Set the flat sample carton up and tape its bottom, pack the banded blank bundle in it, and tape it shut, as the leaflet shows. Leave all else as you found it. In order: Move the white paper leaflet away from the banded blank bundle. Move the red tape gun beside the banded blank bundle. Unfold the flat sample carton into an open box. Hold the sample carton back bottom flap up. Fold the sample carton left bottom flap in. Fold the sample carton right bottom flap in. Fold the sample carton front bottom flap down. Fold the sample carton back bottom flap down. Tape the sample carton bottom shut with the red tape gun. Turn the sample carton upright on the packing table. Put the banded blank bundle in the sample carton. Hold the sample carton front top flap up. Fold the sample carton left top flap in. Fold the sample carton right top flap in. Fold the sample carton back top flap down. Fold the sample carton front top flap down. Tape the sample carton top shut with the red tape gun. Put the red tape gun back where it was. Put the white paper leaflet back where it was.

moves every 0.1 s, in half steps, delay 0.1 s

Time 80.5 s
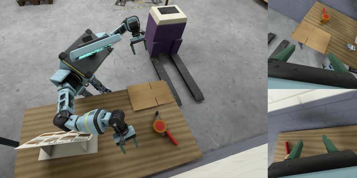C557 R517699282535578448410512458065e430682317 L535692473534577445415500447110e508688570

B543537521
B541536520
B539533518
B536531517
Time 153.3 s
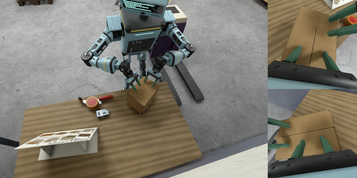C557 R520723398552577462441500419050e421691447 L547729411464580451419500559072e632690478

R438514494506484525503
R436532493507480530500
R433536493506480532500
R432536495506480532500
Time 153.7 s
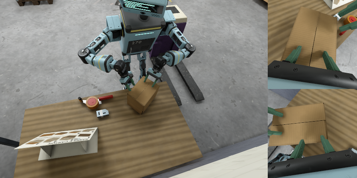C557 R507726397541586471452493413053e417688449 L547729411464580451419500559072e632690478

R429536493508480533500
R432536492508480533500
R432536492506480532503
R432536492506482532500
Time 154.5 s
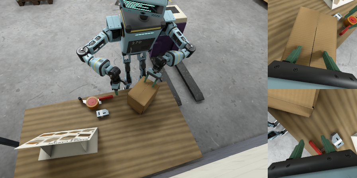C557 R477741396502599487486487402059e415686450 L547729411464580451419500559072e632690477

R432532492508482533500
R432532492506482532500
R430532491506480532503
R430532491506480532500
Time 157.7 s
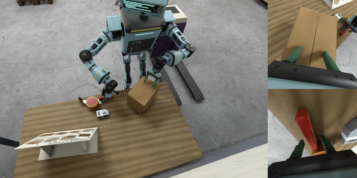C557 R443774397454588490522501402055e417696451 L547729411464580451419500559072e632690477

hold
hold
hold
R499500497500500500460
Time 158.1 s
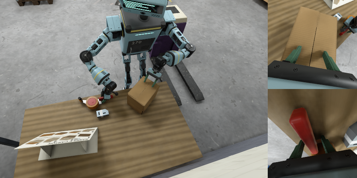C557 R441776397454588490522500402055e417696451 L547729411464580451419500559072e632690477

R499502497500500500460
R501502498500500500460
R501502498501500498467
hold
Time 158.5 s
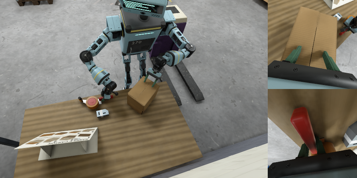C557 R441776397454588490522500402022e417696451 L547729411464580451419500559072e632690477

hold
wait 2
R499474497
R501446498e487470501
R507430488498504496500
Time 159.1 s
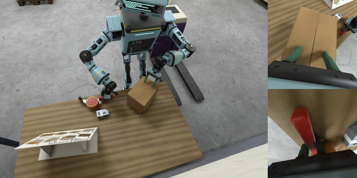C557 R442772397455589490522500402022e415693452 L547729411464580451419500559072e632690477

R521432482497506489500
R532438475497510479500
R544442468496514472500
R548446464496516469500
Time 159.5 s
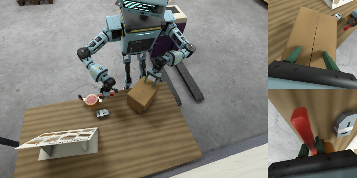C557 R447758393467594491515496401022e414689451 L547729411464580451419500559072e632690478

R550444463494518468500
R550442463494516468500
R550442463494516468500
R548444464496516469500
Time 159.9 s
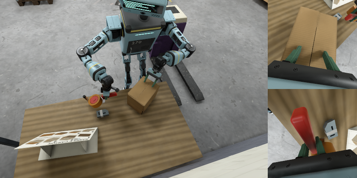C557 R458746386491599491501491400022e415686450 L547729411464580451419500559072e632690478

R548442464496516469500
R547442463496516469500
R550442463494516468500e511486490
R550442463494516468500e511486490
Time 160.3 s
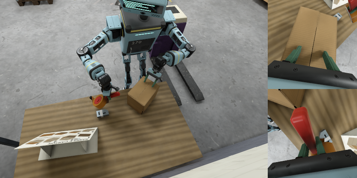C557 R468734379515598488486490402022e417684448 L547729411464580451419500559072e632690478

R548440462494518468500e512490489
R547442463496516469500e511494490
R548438462496516469500
R548438462496516469500
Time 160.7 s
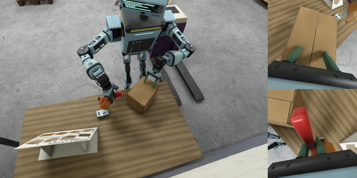C557 R479721371537591481471492405022e420683446 L547729411464580451419500559072e632690477

R546440460494516468500
R548438462494518468500
R545438462497518467500
R545438462495516466500
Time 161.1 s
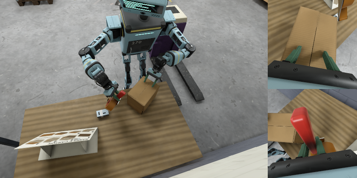C557 R489708363555578472458497409022e424683443 L547729411464580451419500559072e632690478

R545438462495516466500
R546438460494516468500
R545438462494516468500e519494488
R543436461495518466500
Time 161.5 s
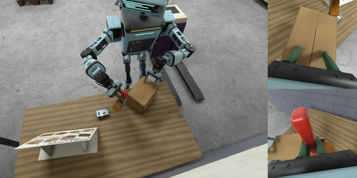C557 R499694355569561462448506415022e428683441 L547729411464580451420500559072e632690478

R540440463496516469500
R524466477498510480500
R506488490
R499500497500500500500
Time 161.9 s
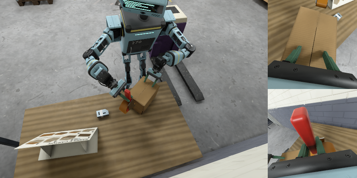C557 R506684349575546453442514420022e431683439 L547729411464580451420500559072e632690478

R499500497
hold
R499502497 L501530498
R501506498 L501532498
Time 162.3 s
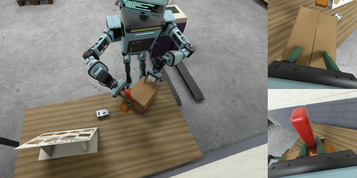C557 R506684349575547454442514420022e431683439 L547729411464580451420500559072e632690478

R500506496e501488506 Le490500505
R500504496e505478510 Le486488510
R500498496e507472511 Le484484514
R499508497e508480510 L501530498e484488514
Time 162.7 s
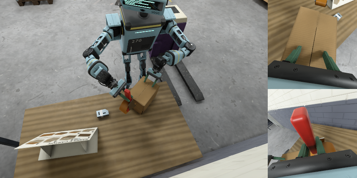C557 R506684349575546454442514420022e432679441 L547729411464579451420500559072e631686480

R498500496e506482509 L501526498e485492509
Re504490505 Le490498505
hold
hold
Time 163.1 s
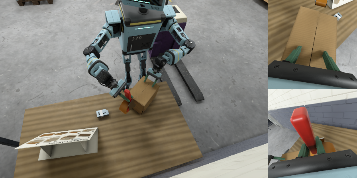C557 R506685349575547454442514420022e433677442 L547729411464580451420500559072e630683481

hold
hold
L501534498
L501540498
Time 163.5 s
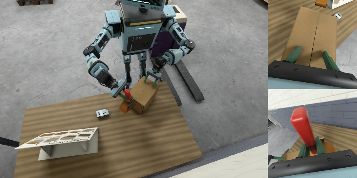C557 R506684349575547454442514420022e433677442 L547729411464579451420500559072e630684481

L501546498
L501552498
hold
L501554498
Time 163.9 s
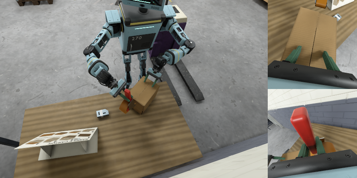C557 R506684350575547454442514420022e433677442 L547729411463578450420500559072e630684482

hold
hold
L502546497
L502538497
L502532497
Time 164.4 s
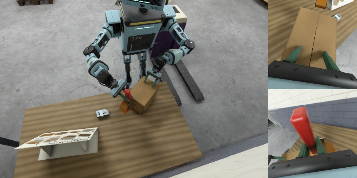C557 R506684349575547454442514420022e433677442 L547729411464579450420500559072e630684482

L499528497
hold
hold
hold
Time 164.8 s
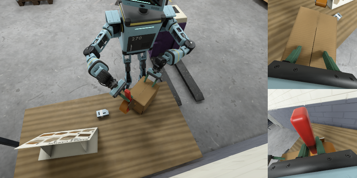C557 R506684349575547454442514420022e433677442 L547729411464580451420500559072e630684481

R499502497
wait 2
R506544513
R511578531
R513566532501502498500
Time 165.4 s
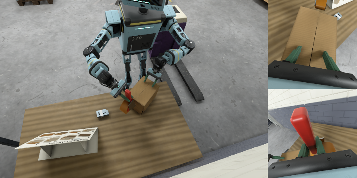C557 R507693353575547454442514420022e430682444 L547729411464580451420500559072e630684481

R513522525
R517508522 L502528497
R518508521
R514506516
